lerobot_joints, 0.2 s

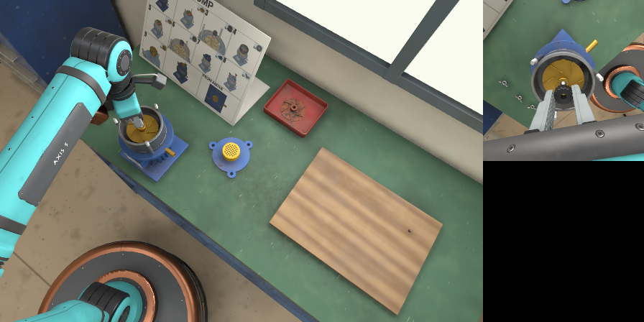R joints 4 -11 103 0 88 -130, 541 -29 210, 0 0 -100, -80 -60 0, 26. Camera 226 -367 922, 36 8 -93, 27 -96 2
{"j1.pos": 3.5, "j2.pos": -11.1, "j3.pos": 103.4, "j4.pos": 0.0, "j5.pos": 87.7, "j6.pos": -130.2, "grip.pos": 24}

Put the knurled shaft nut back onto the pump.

{"j1.pos": 3.5, "j2.pos": -11.2, "j3.pos": 104.6, "j4.pos": 0.0, "j5.pos": 86.6, "j6.pos": -130.1, "grip.pos": 0}
